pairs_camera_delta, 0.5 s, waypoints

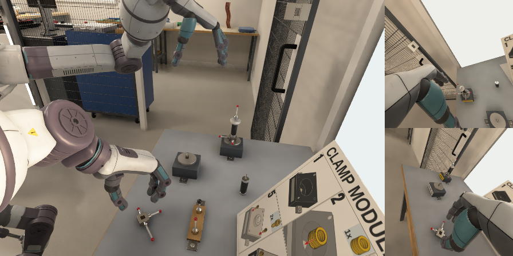R -127 162 517, -3 86 51, 86 -24 45, 49, tips 22 23 153, 29 92 155, 6 92 154. L 21 -199 644, -3 86 52, -97 10 -22, 119, tips 21 14 152, 30 -130 154, 6 -130 154. Base. Camera 496, 3 -86 -52

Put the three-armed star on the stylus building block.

R: position x=-3 y=+28 z=+20 rotation rx=+0.3 ry=+0.1 rz=+0.0 grip=-11 thumb thumb_x=+0 thumb_y=+3 thumb_z=+0 index index_x=+1 index_y=-3 index_z=+0 middle middle_x=+0 middle_y=-1 middle_z=+0 | L: position x=+0 y=+0 z=-1 | base forward=+0 left=+0 turn_left=+0.0
